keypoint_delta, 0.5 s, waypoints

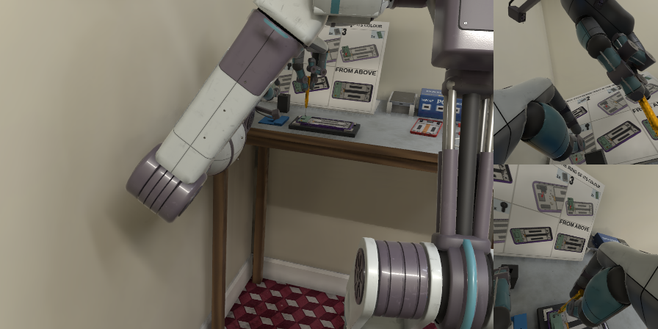R 185 318 1437, 5 100 5, 83 -7 55, 0, tips 22 46 153, 25 69 155, 9 56 79. L 97 348 1527, 44 36 82, 4 91 -42, 0, tips 22 -45 154, 25 -71 155, 9 -55 93. Base. Camera 1254, 1 37 93, 100 -3 0

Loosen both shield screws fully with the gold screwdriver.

R502501499499500499496500503t504518494i502483493m500499500 L500500500500505499500497503t500500500i500500501m500499500 B500500500
